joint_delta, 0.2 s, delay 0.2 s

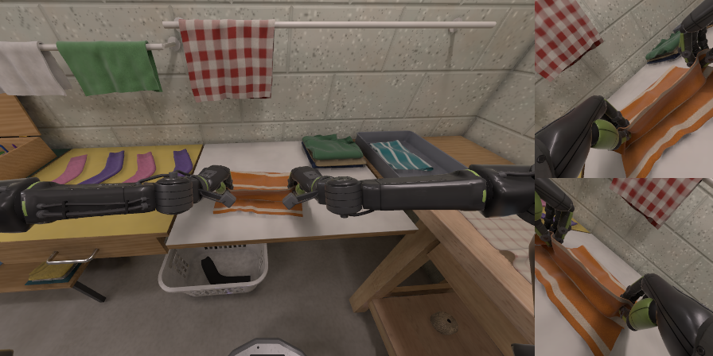R joints 101 43 -111 123 -152 57 -89, 515 -82 48, 34 14 -93, 89 25 37, 0, tips 12 46 121, 22 53 125, 4 57 124, -12 52 122, -27 54 109. L joints 98 51 -106 124 28 -57 85, 518 124 50, 36 -12 -93, -90 22 -38, 0, tips 14 -42 124, 22 -50 126, 3 -48 126, -13 -47 122, -28 -49 110. Torso joints 289. Base. Head 0 40. Camera 107 0 448, 76 0 -64, 0 -100 0

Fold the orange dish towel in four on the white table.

R543488508457583479451500t505509496i498492496m501496498r500500500l500499500 L545482507450589525447501t504479490i498512495m501507496r500499500l500500500 B500500500
